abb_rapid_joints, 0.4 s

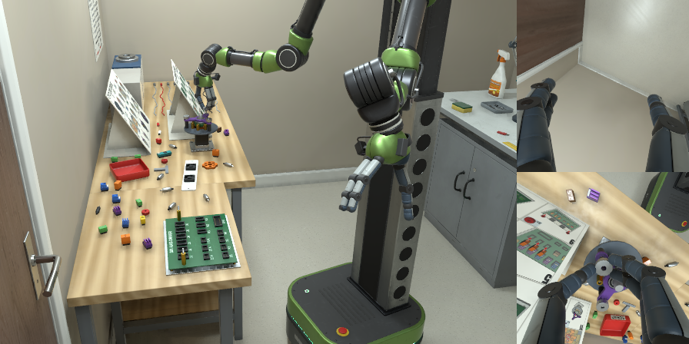R joints 51 13 78 -13 -57 -157, 398 -633 966, -2 6 -100, -35 93 7, 17, tips 0 -18 146, 12 16 147, -12 16 146. L joints 41 37 76 -30 -114 -46, 532 685 1182, 33 34 -88, -94 6 -33, 126, tips 0 75 145, 12 -74 147, -12 -74 147. Torso joints 840. Base. Camera 1099 1331 1654, -39 -81 -43, -90 43 1
T_ROB_R: MoveAbsJ [50.6,13.4,77.6,-13.1,-56.9,-157.4], vmax, fine, tool0;
T_ROB_R: g_MoveTo 16.8;
T_ROB_R: Set_thumb [0.0,-17.8,145.5];
T_ROB_R: Set_index [11.5,16.1,147.0];
T_ROB_R: Set_middle [-11.5,16.1,145.6];
T_ROB_L: MoveAbsJ [41.0,36.6,76.4,-30.0,-113.8,-46.0], vmax, fine, tool0;
T_ROB_L: g_MoveTo 126.1;
T_ROB_L: Set_thumb [0.0,75.2,145.4];
T_ROB_L: Set_index [11.5,-74.1,146.5];
T_ROB_L: Set_middle [-11.5,-74.1,146.5];
Set_torso [840.4];
Set_base [0.0,0.0,0.0];

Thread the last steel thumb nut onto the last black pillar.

T_ROB_R: MoveAbsJ [50.5,13.6,76.5,-13.2,-56.0,-157.1], vmax, fine, tool0;
T_ROB_R: g_MoveTo 2.2;
T_ROB_R: Set_thumb [0.0,-8.9,142.5];
T_ROB_R: Set_index [11.5,8.4,144.8];
T_ROB_R: Set_middle [-11.5,10.8,143.6];
